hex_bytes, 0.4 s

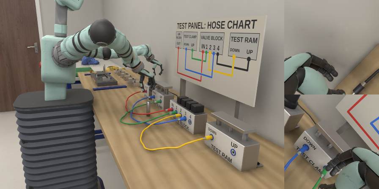R 26 298 1144, 0 100 0, 95 0 33, 26, tips 12 20 104, 20 59 105, 5 58 105. L 114 321 1686, 0 100 0, -94 0 -33, 26, tips 13 -20 105, 20 -58 105, 5 -59 105. Base. Camera 411, 0 27 96, 100 0 0

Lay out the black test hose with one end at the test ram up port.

800800800800800800AD78008008008008008008008008008697D6A8F88D80180BABC800800800800800800800800800800800800
